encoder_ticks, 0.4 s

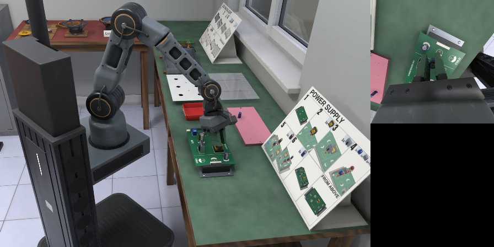R joints 58 12 121 -24 32 56, 253 -380 103, -3 -35 -93, -100 9 0, 14. Torso joints 402. Base. Camera -571 -924 790, 64 55 -53, 67 -74 5
2703,2188,3426,1776,2413,2687,14,402,0,0,2048

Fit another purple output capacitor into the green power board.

2728,2231,3447,1714,2371,2777,0,402,0,0,2048
